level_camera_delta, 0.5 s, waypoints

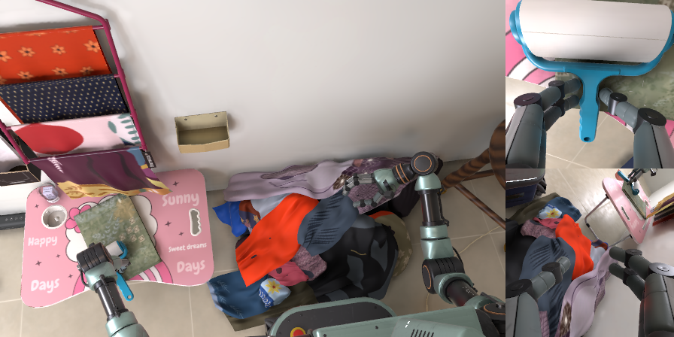R 348 1290 480, -78 59 -22, -62 -64 46, 48, tips 0 -34 146, 12 32 147, -12 32 147. L -388 1414 262, -2 100 3, 82 0 57, 24, tips 0 21 146, 12 -20 147, -12 -21 147. Camera 1694, 3 91 41, 100 -3 0

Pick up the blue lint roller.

R500500500500500500499t500500500i500500500m500500500 L500501500500500500480t500490498i500508499m500506499
